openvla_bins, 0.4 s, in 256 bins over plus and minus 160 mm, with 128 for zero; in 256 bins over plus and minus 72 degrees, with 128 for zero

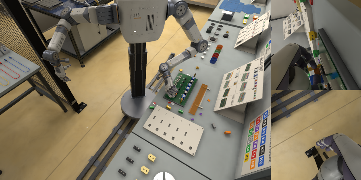R -526 -138 1167, 14 -9 99, -11 99 11, 96, tips 15 -12 123, 21 106 124, 4 106 125, -13 107 122, -28 104 102. L 306 35 1090, 76 64 10, 49 -67 55, 6, tips 17 -32 107, 19 -61 108, 7 -44 64, -10 -42 57, -22 -41 52. Base. Camera 910, -2 -63 -78

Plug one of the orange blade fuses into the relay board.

128 128 128 128 128 128 255 128 128 128 128 128 128 128 128 128 128 128 128 128 128 128 128 130 130 128 128 128 0 130 117 122 130 137 122 128 128 128 128 128 128 128 128 128 128 128 128
